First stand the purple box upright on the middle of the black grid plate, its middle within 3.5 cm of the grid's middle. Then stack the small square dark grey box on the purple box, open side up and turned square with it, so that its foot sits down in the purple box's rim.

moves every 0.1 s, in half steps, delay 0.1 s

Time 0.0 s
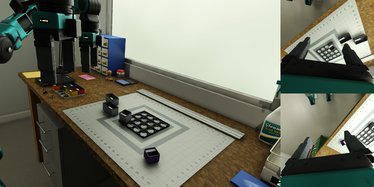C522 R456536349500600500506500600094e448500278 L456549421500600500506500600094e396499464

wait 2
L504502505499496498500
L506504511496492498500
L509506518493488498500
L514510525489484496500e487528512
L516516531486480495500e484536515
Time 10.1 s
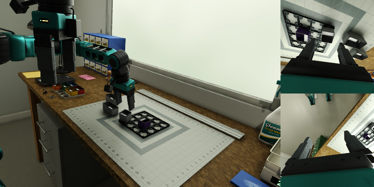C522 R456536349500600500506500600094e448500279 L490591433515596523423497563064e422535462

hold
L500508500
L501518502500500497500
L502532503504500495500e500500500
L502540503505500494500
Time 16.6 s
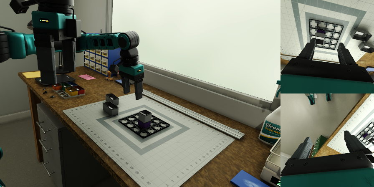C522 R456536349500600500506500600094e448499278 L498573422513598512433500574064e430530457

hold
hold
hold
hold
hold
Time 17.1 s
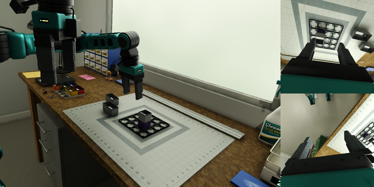C522 R456536349500600500506500600094e448499278 L498573422513598512433500574064e431530457

done
